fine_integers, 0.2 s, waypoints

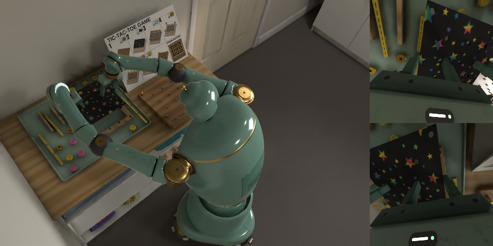R 706 78 84, 14 21 -97, -17 -96 -23, 58. L 739 251 84, 6 -25 -97, -21 -95 23, 57. Base. Camera -136 663 1386, 29 -44 -85, -79 -61 5
70551,7751,8428,-28983,2741,-1780,5817,73939,25052,8403,28799,-2986,1186,5705,0,0,0

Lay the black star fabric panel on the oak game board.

70146,8114,8430,-28903,2655,-1765,5718,73457,24661,8399,28687,-3058,1169,5606,0,7,3
